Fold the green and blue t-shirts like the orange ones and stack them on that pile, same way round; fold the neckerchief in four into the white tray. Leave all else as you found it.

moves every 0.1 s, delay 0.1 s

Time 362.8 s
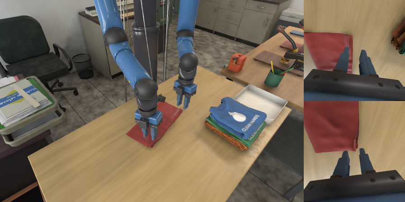C541 R496647361506599492590491458027e460575437 L536647406500600491569494428028e546592491

R477497517500484501504 L483496486502513498503
R477497517500484502500 L481496486502513498500
R480498515500484502500 L481497486501513498500
R485499512500485501500 L483498485501513498500
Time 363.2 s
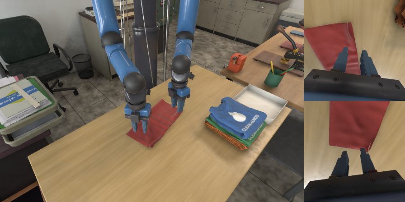C541 R486645368505600492598493481031e453582446 L528645400503600494553493415033e544592482

R489500509500485501500 L485499486501514499500
R492500508499485502500 L485500486500515500500
R494500507498485503500 L485500486499516501500
R494500507499485503500 L486499486499516501500
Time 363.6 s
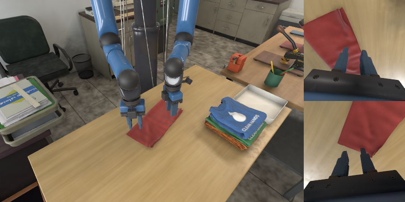C541 R481645373505600492600496508031e450585452 L520645392502600494529493405031e541591473

R494500507499485502504 L486499486500516501500
R494500506498486502500 L486500485500516501505
R495500506498486502500 L486500485499516502500
R496500506498485502500 L486500484499516502500
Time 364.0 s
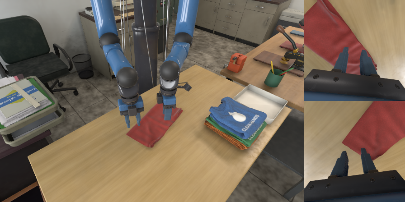C541 R478645375503599491596499527035e448587455 L515645387500600493508493401031e539590467

R496501506499485502500 L487500484499515501500
R497501505499486502500 L487500484499515501497
R497501505498486502500 L486501483499516501500
R497501505498485502500 L486501483500516501500
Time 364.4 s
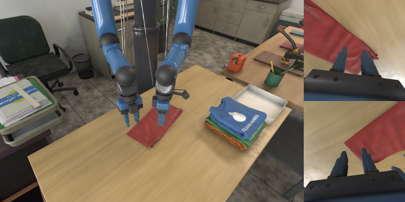C541 R477645377503599489587503549035e447588458 L509646379496600493484492402036e536588461

R498501504498485502503 L487501483500516502507
R499501503498486502500 L488501483499516502500
R500502503499486502500 L488502483499516501500
R501502503499486502500 L488502483499515501500
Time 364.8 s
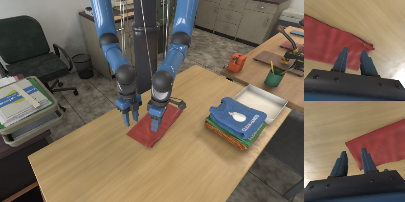C541 R476646379502599487572507569035e446589462 L502647371492599494457491410033e532583450

R501502503498487502503 L489502484499513501500
R501501502498490501495 L492501488499510501500
R501501502499493501500 L494501491500508501500
hold
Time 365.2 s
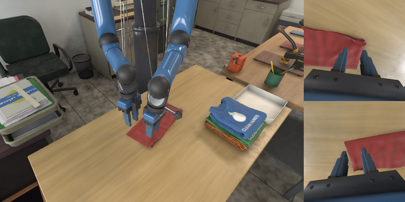C541 R477647380502599485560511579033e446589463 L498648365490599495443490419033e530580443

hold
hold
hold
hold
R494506498501500499504 L494509498500500499504
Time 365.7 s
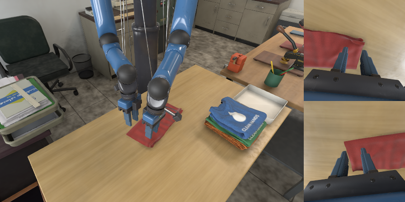C541 R477647380502599485559511580033e446589463 L498648365489599495442490419033e530579443

R489512497503500499500 L488519496501501498500
R487516496504500499500 L487523495503501497500
R488517494504500498500 L488524494503500496500
R493515495504500498500 L492519495503500497500
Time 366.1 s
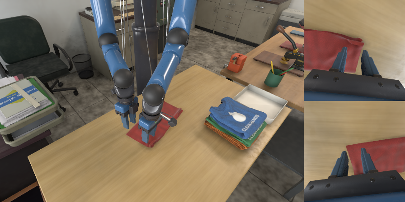C541 R473652379503599489559507580036e445589461 L494655363492600498441493419037e526575437

R498511497503499499500 L498511497502500498500
R504508497 L505505496501500499500
R508507495 L508503496500500500503
R507508497 L506502497500500500500
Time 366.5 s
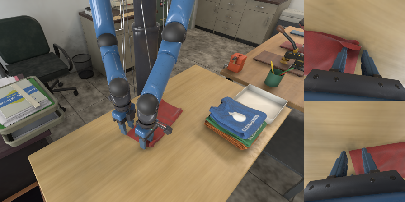C541 R472657377506600493559502581037e446588457 L493661361496600501441498419037e522566427

R503508498500500500503 L503503498
R501507499 L501503499
R500506499 L501504500500500500503
L501504501500500500496
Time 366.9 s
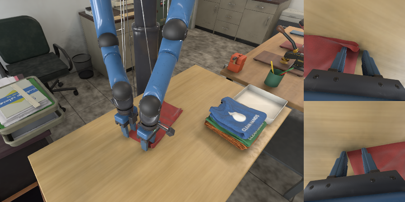C541 R474661376506600493559502581037e447587455 L494661360496600501441498419040e521563424

R500502500500501500503
R500502500500500500496
R500502500500500500500
hold
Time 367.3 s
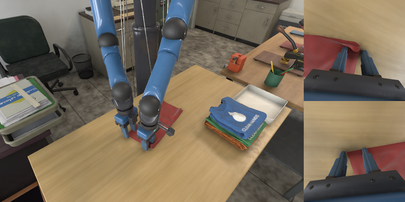C541 R474661376506600493559502581040e447587454 L495661360496600501441499419037e521562423

R500502500500500500506
hold
R500502500500500500497
R500502500500500500490
R499502500500500500490
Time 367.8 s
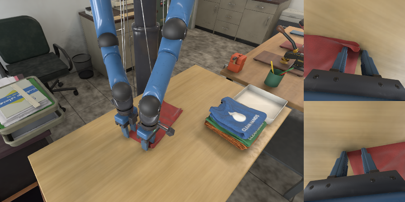C541 R474661376506600493559502581036e447587454 L495661360497600501441499419037e521562423

R499502500500500500490
R500502500500500501504
R500502499500500501510
hold
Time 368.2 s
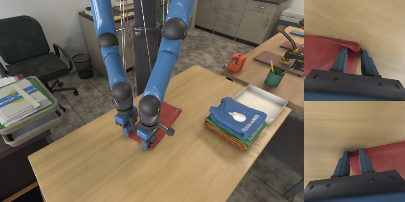C541 R474661376506600493559502581028e447587454 L495661360497600501441499419037e521562423

hold
hold
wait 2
R500502501500500500494 L501504501500500501494
R501502502500500500487 L502504502500500501488
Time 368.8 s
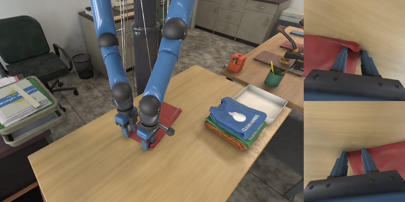C541 R474661376506600494559502581036e447586454 L495661360497600501441499419037e521562423

R501502502
R501502502500500500493 L503504503500500500483
R501502502 L502504503
R501502502500500500494 L502504503500501501492
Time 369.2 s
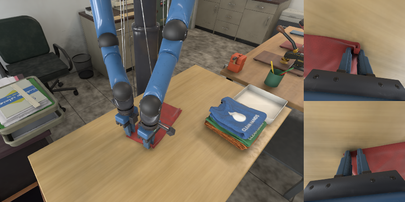C541 R474661377506600494559501581016e447587455 L495661361496600501441499419018e522564425

R501502503 L502504504
R501502502500500501497 L502504503500500500497
R501502502 L502504504
R501502502500500500495 L502504504
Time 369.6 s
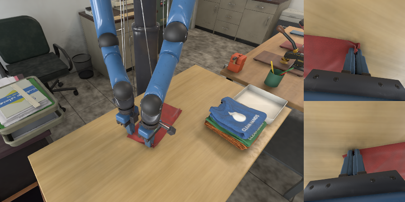C541 R475661378506600493559502581004e447587456 L496661361496600501441498419007e523567427

R501502503 L502504504
R501502503 L503504504
hold
hold
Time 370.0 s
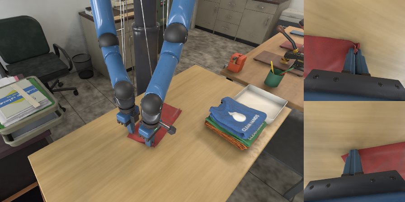C541 R475661378506600493559502581000e447587456 L496661362496600500441498420007e524568429

L501504503
hold
hold
R500501501500500501514 L501502503501500500503
R500499500501500501524 L501501503501500500518
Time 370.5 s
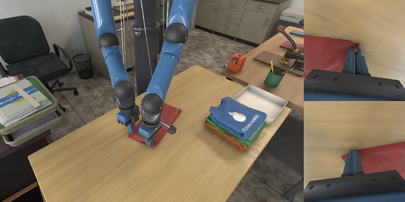C541 R475661378506600493559502581000e447587457 L496661362496600500441498419006e524569429

R499497499 L500499501
R498494497500500501535 L499496499500500500529
R497492496500500501500 L497492496
R496490495501500500525 L495490495501500500510
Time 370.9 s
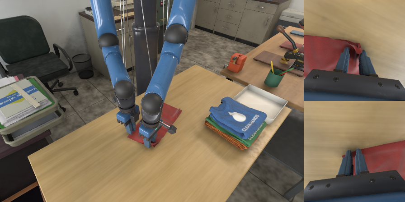C541 R475660378504600494559502581019e447587456 L496660362496600501441498420034e524569430

R497486496 L496486496
R498482497502500500500 L498482497
R499483499 L499482499
R500485500 L500485500501500499500
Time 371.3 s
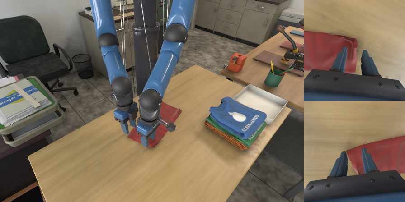C541 R474653376505600496559500581037e447587454 L495653360496600501441499420037e524569430

R500492501 L500492501
R500498500501500501504
hold
R500500500500500500500
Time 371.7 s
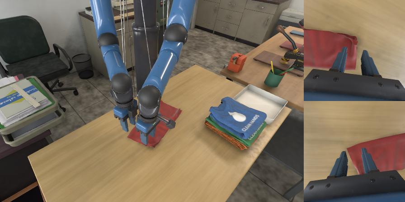C541 R474650376504600497559500581037e447586454 L495650360497600502441500420037e524569430

hold
R500500500500500500504
R500500500500500500504
R500499500500500500504
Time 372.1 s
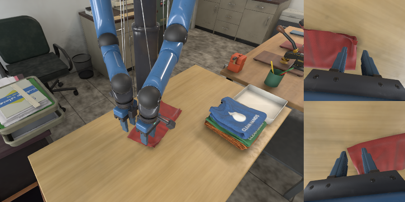C541 R474650376504600497559500581037e447586454 L495650360497600502441500420037e524569430

R500499500500500500504
R500500500
R500500500500500500497
hold
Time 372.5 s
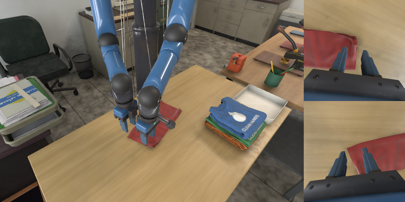C541 R474650376504600497559500581038e447586454 L495650360497600502441500420037e524569430

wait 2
R500502500 L500502500
R500509500e500509501 L500509500e501509500
R500515500e500517501 L500515500e501518501
R500517500e500520501 L501517500e501521502
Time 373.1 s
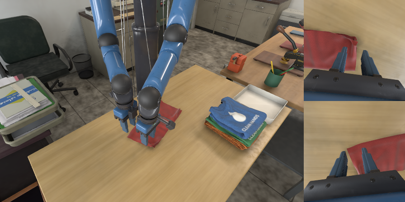C541 R474653376504600497559500581038e447590454 L495654360497600502441500420037e524573430

R500513500e500514501 L500513499e501515501
hold
hold
R500500501 L500500501
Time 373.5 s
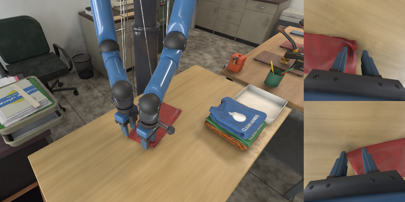C541 R474657376504600497559500581038e447594454 L495658360497600502441500420037e524577430

hold
hold
R501500495500498499500 L503500499501497500500
R502501491501495498503 L506501498501495499503
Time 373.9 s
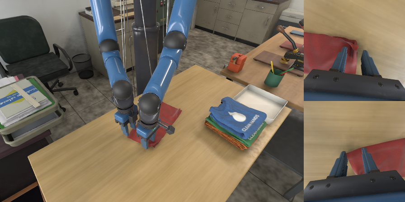C541 R474657376504600497559500581038e447594454 L495658360497600502441500420037e524577430

R503502490502493497500 L507503497502493497500
R503504492502492497500 L506504497503492497500
R502505495502495498495 L503505498502495498496
R500507499 L501507500
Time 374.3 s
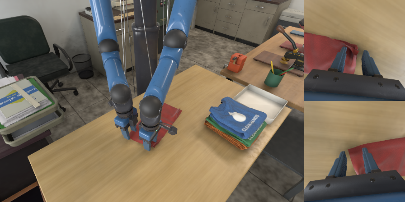C541 R475659372508600500551496586041e448592449 L497659359500600506449505414040e523573426

R500507500 L500507501
R500506501499500500505 L499505500499500500506
L500504502
hold
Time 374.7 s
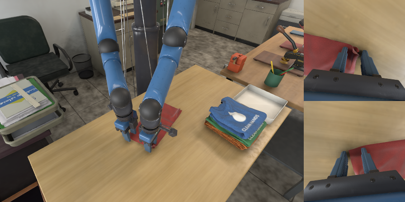C541 R475661372509600500550495587036e448591447 L498661358501600505450505413036e522570424

hold
hold
hold
R500502501501500499494 L501504502501500500494
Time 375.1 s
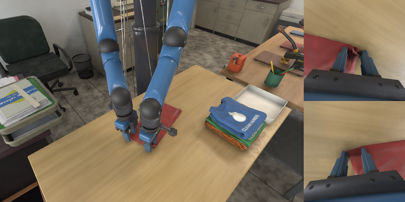C541 R475661372508600500550496587036e448591447 L498661358501600505451504413036e522571424

R501502502501500499488 L501504503501500500488
hold
R501502503501500500482 L501504504502500500482
L502504504
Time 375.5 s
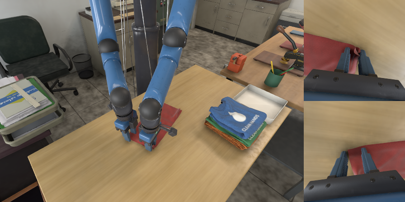C541 R475661372509600500550496587029e448591448 L498661359501600505451505413019e522571425

R502502503501500500490 L501504503501500501491
L501504503
R501502502500500500495 L501504503500500500496
L502504504
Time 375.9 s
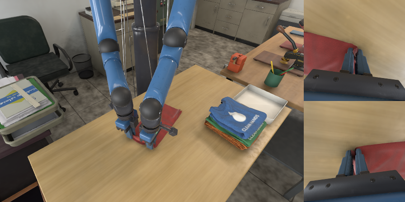C541 R475661373509600501549495587006e448591448 L498661359501600505451505413010e522571425

R500502501500500500495 L502504504501500500495
R501502502
L502504503
hold
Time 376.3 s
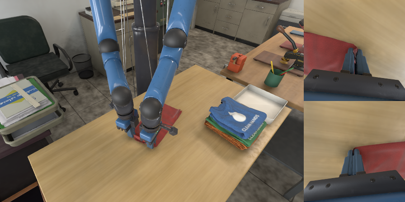C541 R476661373509600500549496587003e448592449 L498661360501600506451505413010e523572426

L501504503
hold
R500502501
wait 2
R502496501499501501500 L503498502499501502500
R504489502497502501500 L505491501497502503500
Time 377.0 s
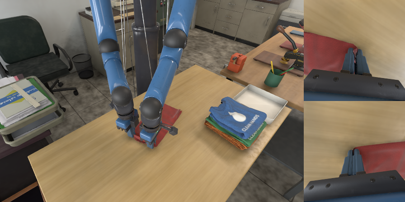C541 R476661373509600500550496587003e448592449 L498661360501600505451505413009e523573426

R506481503494503502500 L506482502495502504500
R508475506492503503500 L507476505494502505500
R508473513492504503500 L506474511494503506500
R508474518493505503500 L505473516494504506500
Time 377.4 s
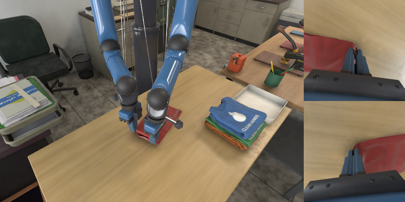C541 R479652375505599490553506584003e448594455 L501653361494600497448495415009e528583437

R508475522494504503500 L506475520495504505500
R510476525495504503500 L508477523496503504500
R513478527496504501500 L512478525497503502500
R517481528498503500500 L516480527499503501500
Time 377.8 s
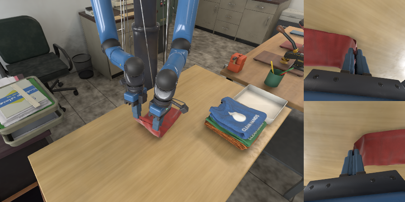C541 R483641386500598481559516580003e447597466 L504642370486599490444484419009e534591451

R520487530 L519486529
R521492531500501499500 L521492530501501500500
R523497531501501498500 L523497532502501499500
R524500532503500498500 L524500533503501498500
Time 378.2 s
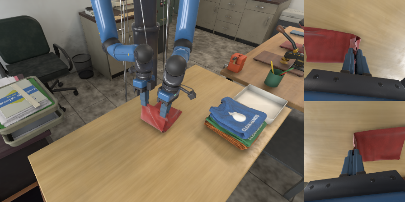C541 R493636401501598479561516578003e446599474 L514636385486599491442484420009e540597466

R523502531504499497500 L523502531504501497500
R522504529505499497500 L521504529505500497500
R519511525505499496500 L519510526505500496500
R516517522505499496500 L517517522505501496500
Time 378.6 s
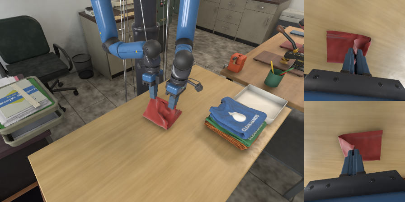C541 R502637412504599485560509579003e446599476 L523638396490599496441491420009e543599474

R512517517505500497500 L513517517505501497500
R509513511503500497500 L508514512503500497500
R504507506 L504508506
R501502502
